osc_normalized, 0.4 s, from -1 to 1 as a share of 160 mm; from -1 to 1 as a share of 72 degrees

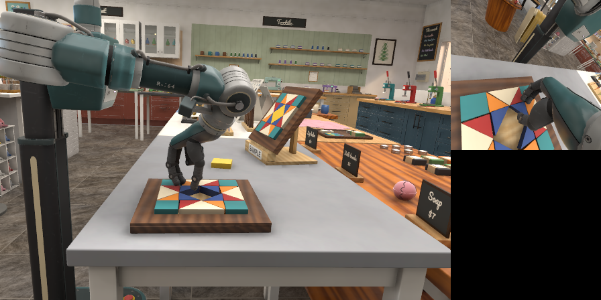R 361 -376 44, 0 0 -100, -73 68 0, 27, tips 14 24 124, 24 66 125, 6 66 125, -10 42 57, -22 41 52. Base. Camera 387 -1028 261, 8 97 -22, 100 -7 5

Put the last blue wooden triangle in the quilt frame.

[0.000, 0.000, 0.000, 0.000, 0.000, 0.000, -0.68, -0.001, -0.093, 0.001, 0.000, 0.147, -0.011, 0.007, 0.180, -0.019, 0.000, -0.006, 0.025, 0.005, -0.005, 0.029, 0.000, 0.000, 0.000]
